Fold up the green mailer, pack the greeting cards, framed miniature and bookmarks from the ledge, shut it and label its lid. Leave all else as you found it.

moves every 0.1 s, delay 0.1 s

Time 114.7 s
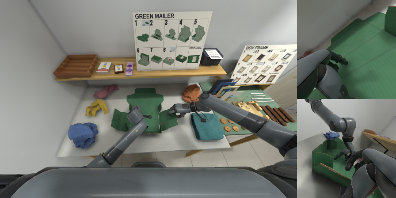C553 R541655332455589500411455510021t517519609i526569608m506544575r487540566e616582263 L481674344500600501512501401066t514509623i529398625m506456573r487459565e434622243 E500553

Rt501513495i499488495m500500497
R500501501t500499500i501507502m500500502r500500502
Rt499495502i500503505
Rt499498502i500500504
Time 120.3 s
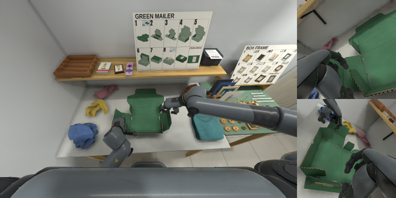C553 R531637329502600500409502541017t517522608i526566609m506544573r487541564e620562269 L457655309499600506529506404028t518483608i527421613m506456575r487460567e420611205 E500553

R499496497501510502500t499484511i501516506m500500502 Lt500492499i499504502m500500498r500500498
R500499500500504501500t499484514i501517513 Lt500499500i500500498m500500501r500500501
Rt500482511i501514514 Lt500499500i500500498m500500501r500500501
Rt500483504i501515509 Lt500494499i499507496m500500498r500500498
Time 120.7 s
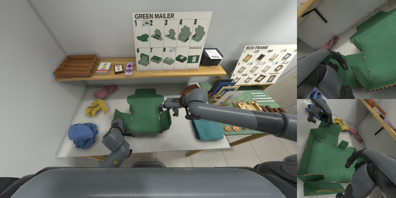C553 R530636328500600500413500549048t516501622i527588622m506544575r487541567e621563266 L457655309498600505529506404023t517480607i527424610m506456575r487460567e420611205 E500553

Rt501486500i501512504 Lt501486497i499514494
Ri501509500 Lt500504500i500500499m500500501r500500501
R500500499i501507498 L500500499m500500502r500500502
R500500498 L500500498
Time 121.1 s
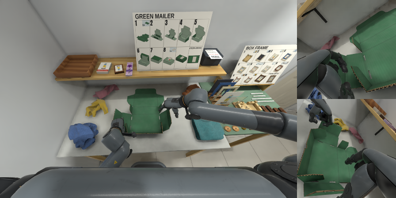C553 R530636328500600500413500549068t517488622i528600625m506544575r487541567e621563267 L457655309498600505529506404020t518478607i526428608m506456575r487460566e420611205 E500553

hold
hold
hold
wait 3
L500500500
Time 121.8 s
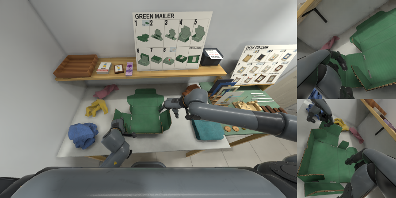C553 R530636328500600500413500549068t517488622i528601625m506544575r487541567e621563266 L457655309498600505529506404025t517482607i526426609m506456575r487460567e420611204 E500553

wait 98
Re500508496
Re499520490
Re497529486
Re495531485
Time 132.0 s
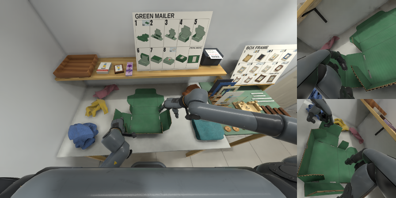C553 R530635328500600500413500549068t517488622i528601625m506544575r487541567e621570263 L457655309498600505529506404025t517482607i526426609m506456575r487460567e420611204 E500553

Re492534484
Re489537483
Re486538482
Re482538482
